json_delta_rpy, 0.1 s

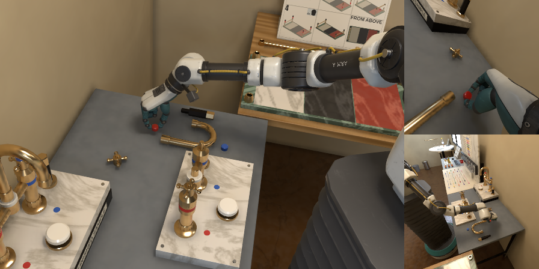R 414 -606 39, 2 0 -100, 100 4 2, 9, tips 15 29 125, 15 61 126, 7 44 66, -10 42 59, -22 41 54. Base. Camera 551 370 938, -21 -70 -69, -97 21 8

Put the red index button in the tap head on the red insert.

{"arm": {"position": {"x": 0.0, "y": 0.2, "z": 1.1}, "grip": 0.00}}
